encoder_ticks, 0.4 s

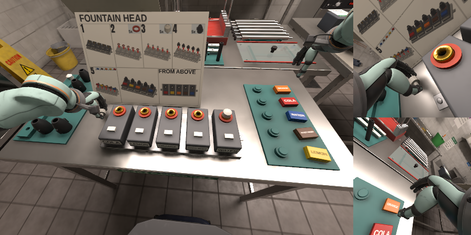R joints 100 78 -75 83 96 -77 70, 678 -370 116, 0 0 -100, 96 -26 0, 59, tips 13 3 105, 18 75 105, 4 75 105. L joints 46 87 -27 130 81 -89 94, 504 309 30, 1 0 -100, -99 -16 -1, 25, tips 13 -20 104, 18 -57 105, 3 -59 105. Torso joints 129. Base. Head 5 37. Camera 226 8 403, 59 7 -81, 9 -100 -3
3186,2938,1191,2988,3136,1174,2841,59,13,3,105,18,75,105,4,75,105,2571,3043,1739,3528,2974,1035,3121,25,13,-20,104,18,-57,105,3,-59,105,129,0,0,2048,2107,2471

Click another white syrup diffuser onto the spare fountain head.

3186,2938,1191,2988,3136,1174,2841,59,13,3,105,18,75,105,4,75,105,2671,3024,1639,3568,3061,763,3531,11,13,-30,102,17,-50,103,4,-55,104,129,0,0,2048,2106,2471
